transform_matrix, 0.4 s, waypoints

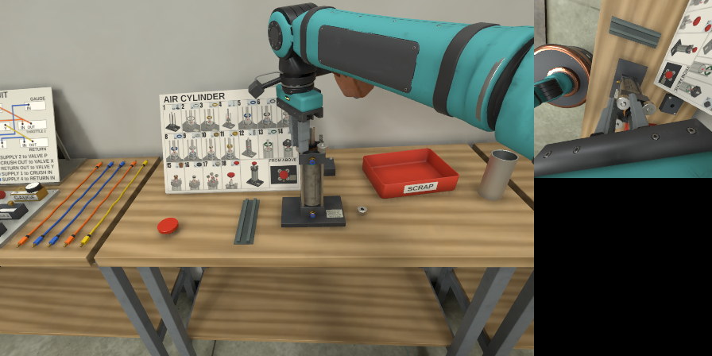R 563 170 225, 0 0 -100, 97 26 0, 22. Base. Camera -18 317 539, 83 -10 -56, -17 -98 -9
matrix: -0.258 0.966 -0.001 0.563 0.966 0.258 0.001 0.170 0.001 0.000 -1.000 0.225; gripper: 0.022
base: 0.000 0.000 0.000

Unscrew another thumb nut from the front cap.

matrix: -0.911 0.413 0.001 0.560 0.413 0.911 0.004 0.168 0.001 0.004 -1.000 0.225; gripper: 0.016
